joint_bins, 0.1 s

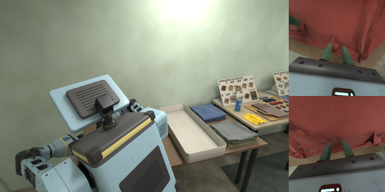R joints 106 29 -110 81 91 -52 0, 581 -137 67, 18 23 -96, -78 62 0, 36. L joints 108 16 -110 98 74 -61 140, 471 -1 80, 19 -15 -97, -76 60 -25, 32. Torso joints 466. Base. Camera -433 280 906, 63 -67 -40, -75 -66 -9

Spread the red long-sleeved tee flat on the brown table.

127 120 127 116 132 119 124 89 126 124 129 122 129 128 126 75 128 128 128 128
